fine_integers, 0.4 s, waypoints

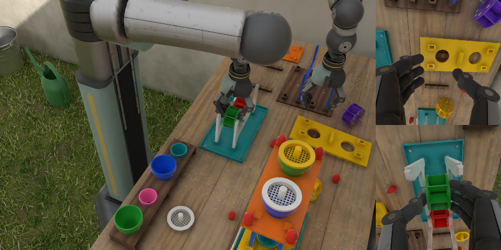R 307 48 119, -4 0 -100, -100 1 4, 33, tips 0 -25 144, 23 25 146, 0 25 146, -23 25 146. L 544 174 144, 0 1 -100, 100 -1 0, 49, tips 0 34 145, 23 -33 147, 0 -33 147, -23 -33 147. Base. Camera 553 -768 943, -31 62 -72, 90 43 -1
30673,4838,11931,21908,-22165,-454,3287,0,-2537,14427,2303,2522,14635,0,2520,14640,-2303,2522,14637,54430,17358,14352,-22248,-22087,-29,4947,0,3409,14485,2303,-3302,14674,0,-3308,14680,-2303,-3252,14658,0,0,0

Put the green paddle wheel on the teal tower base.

30977,4522,11352,21833,-22101,-503,1730,0,-1128,13936,2303,1717,14433,0,1715,14437,-2303,1721,14438,54442,17337,14337,-22242,-22078,-37,5045,0,3444,14487,2303,-3321,14671,0,-3327,14678,-2303,-3236,14654,6,0,2
